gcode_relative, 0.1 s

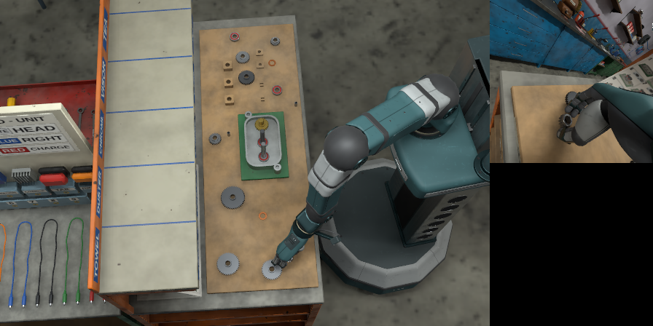R 470 227 29, 0 0 -100, 89 46 0, 33, tips 15 23 125, 24 70 126, 7 71 126. Camera 603 628 1827, -3 -37 -93, -98 19 -4

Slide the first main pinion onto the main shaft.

G91 G1 X0.0 Y0.1 Z-1.0 A0.0 B0.0 C0.0 S33.5
